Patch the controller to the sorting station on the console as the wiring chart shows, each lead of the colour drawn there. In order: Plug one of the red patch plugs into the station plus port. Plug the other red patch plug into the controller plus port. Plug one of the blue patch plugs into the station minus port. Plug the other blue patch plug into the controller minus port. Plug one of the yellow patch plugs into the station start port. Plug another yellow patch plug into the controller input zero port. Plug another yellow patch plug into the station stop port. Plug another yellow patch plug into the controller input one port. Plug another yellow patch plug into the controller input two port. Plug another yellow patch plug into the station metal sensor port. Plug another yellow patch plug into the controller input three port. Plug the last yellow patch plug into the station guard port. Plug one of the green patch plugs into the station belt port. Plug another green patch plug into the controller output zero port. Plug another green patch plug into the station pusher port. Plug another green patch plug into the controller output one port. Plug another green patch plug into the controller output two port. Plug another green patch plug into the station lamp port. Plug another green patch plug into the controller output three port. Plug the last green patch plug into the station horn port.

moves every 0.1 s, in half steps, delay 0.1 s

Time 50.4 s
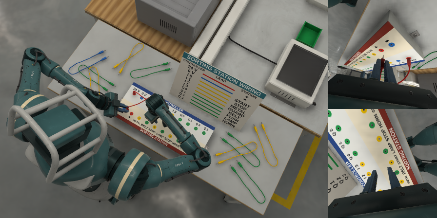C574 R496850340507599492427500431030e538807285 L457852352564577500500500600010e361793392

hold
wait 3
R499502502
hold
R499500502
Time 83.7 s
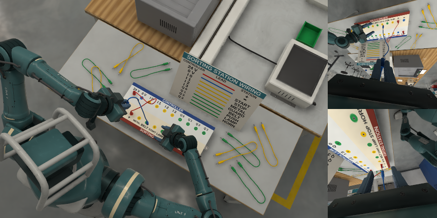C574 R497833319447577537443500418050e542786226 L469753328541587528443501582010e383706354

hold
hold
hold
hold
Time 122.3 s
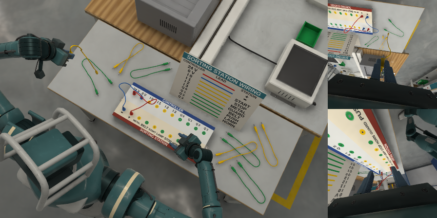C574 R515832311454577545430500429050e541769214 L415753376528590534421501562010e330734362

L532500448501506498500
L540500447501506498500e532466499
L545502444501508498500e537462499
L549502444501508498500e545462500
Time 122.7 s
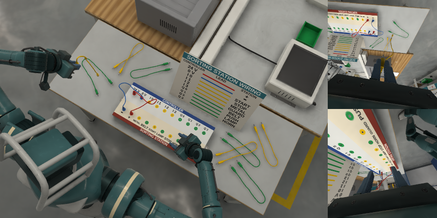C574 R515832311454577545430500429050e541769214 L422754365530589534424501565010e336729363

L551502444501506498500
L555502446503506499500
L559500445501506498500
L561498446501506498500
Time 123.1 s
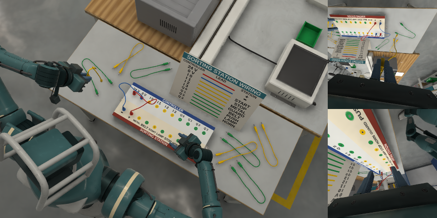C574 R515832311454577545430500429050e541769214 L433754353533588534427501569010e347720363

L560498448501506498500e568462485
L561498452501506498500e567466482
L564500456501506498500e569472481
L563500458501506498500
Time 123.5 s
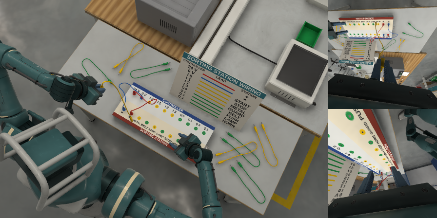C574 R515832311454577545430500429050e541769214 L447754342534588533430501572010e362712360

L562498459501504498500
L560496461501504498500
L557498464501504498500
L551500468501504498500
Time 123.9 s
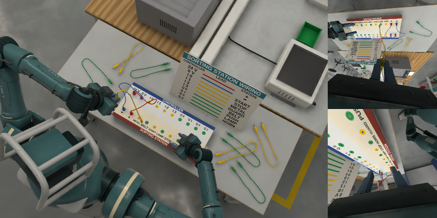C574 R515832311454577545430500429050e541769214 L460753333536587532433500574010e378708356

L546500470501504498500
L540500473e536490477
L534498477501502498500
L529498479
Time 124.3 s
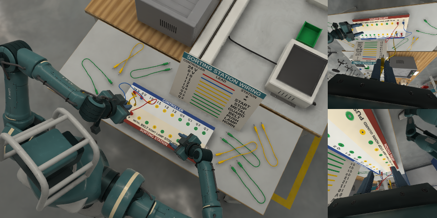C574 R515832311454577545430500429050e541769214 L471753327537587532434501575010e388706352

L524498481500504500500
L521500484
L515500489
L512500492
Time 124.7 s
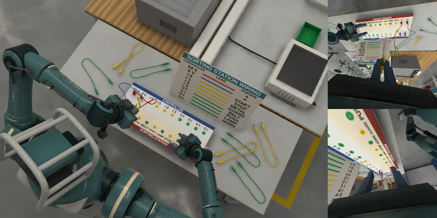C574 R515832311454577545430500429050e541769214 L476753323538587531436501577010e394705349

L508500495
L506500496
hold
L501500498
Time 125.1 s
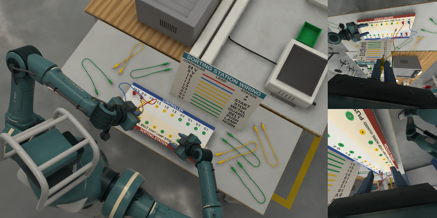C574 R515832311454577545430500429050e541769214 L479753321538587531436501577010e396705347

hold
hold
hold
hold
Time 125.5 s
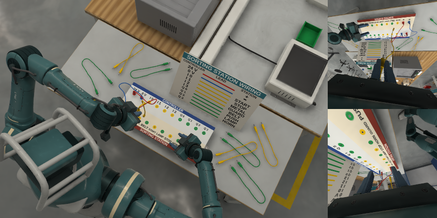C574 R515832311454577545430500429050e541769214 L479753321538587531436501577010e396705347

hold
hold
hold
hold
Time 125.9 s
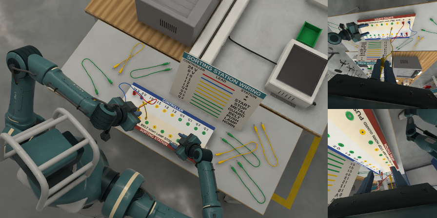C574 R515832311454577545430500429050e541769214 L479753321538587531436501577010e396705347

hold
hold
hold
hold
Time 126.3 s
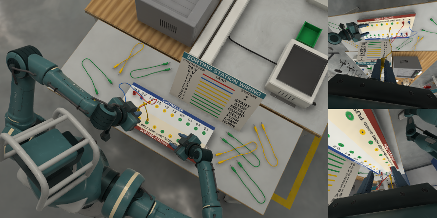C574 R515832311454577545430500429050e541769214 L479753321538587531436501577010e396705347

hold
hold
hold
hold
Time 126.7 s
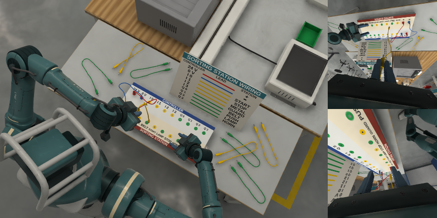C574 R515832311454577545430500429050e541769214 L479753321538587531436501577010e396705347

hold
hold
hold
hold
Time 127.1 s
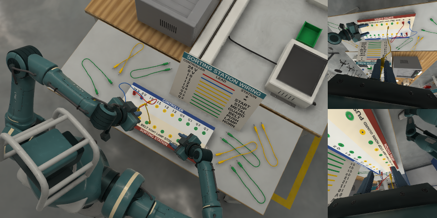C574 R515832311454577545430500429050e541769214 L479753321538587531436501577010e396705347

hold
hold
hold
hold
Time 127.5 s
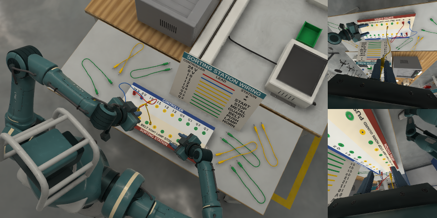C574 R515832311454577545430500429050e541769214 L479753321538587531436501577010e396705347

hold
hold
hold
hold
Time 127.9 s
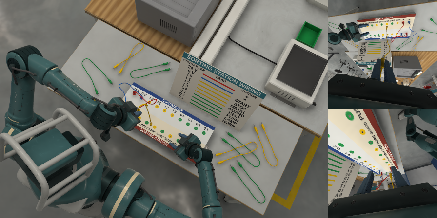C574 R515832311454577545430500429050e541769214 L479753321538587531436501577010e396705347

hold
hold
hold
hold
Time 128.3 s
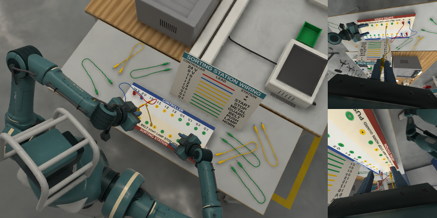C574 R515832311454577545430500429050e541769214 L479753321538587531436501577010e396705347

hold
hold
hold
hold
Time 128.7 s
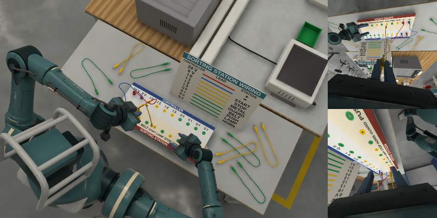C574 R515832311454577545430500429050e541769214 L479753321538587531436501577010e396705347

hold
hold
hold
hold
hold
